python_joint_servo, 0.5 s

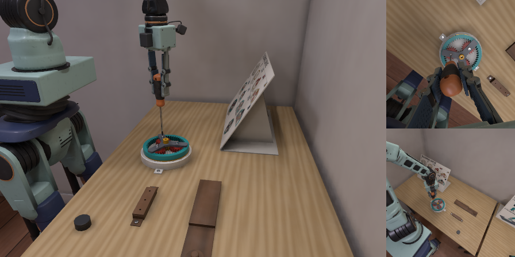R joints -67 23 -55 135 33 36 108, 344 98 222, 0 0 -100, 85 -53 0, 31. Torso joints 450. Base. Camera 600 -701 466, -17 89 -42, 98 19 -1
arm.servo_j([-1.164, 0.399, -0.960, 2.359, 0.578, 0.627, 1.881])
arm.gripper.move(0.031)
torso.move(0.450)
base.move(0.000, 0.000, 0.000)

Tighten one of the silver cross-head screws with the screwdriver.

arm.servo_j([-0.942, 0.298, -0.684, 2.371, 0.353, 0.565, 1.003])
arm.gripper.move(0.020)
